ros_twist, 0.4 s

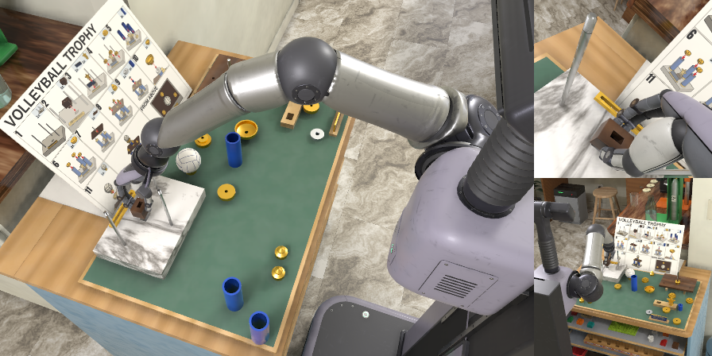R 610 19 85, -18 21 -96, 98 1 -18, 21, tips 12 22 104, 20 55 105, 6 57 105, -9 36 47. Base. Camera 207 372 866, 19 -53 -83, -94 -33 -1

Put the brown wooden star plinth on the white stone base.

twist: {linear: {x: 0.002, y: 0.001, z: -0.015}, angular: {x: 0.00, y: 0.00, z: 0.00}}
gripper: {position: 0.007}
thumb: {thumb_x: 0.000, thumb_y: 0.000, thumb_z: 0.000}
index: {index_x: 0.000, index_y: 0.000, index_z: 0.000}
middle: {middle_x: 0.000, middle_y: 0.000, middle_z: 0.000}
ring: {ring_x: 0.000, ring_y: 0.000, ring_z: 0.000}
cmd_vel: {linear: {x: 0.000, y: 0.000}, angular: {z: 0.000}}
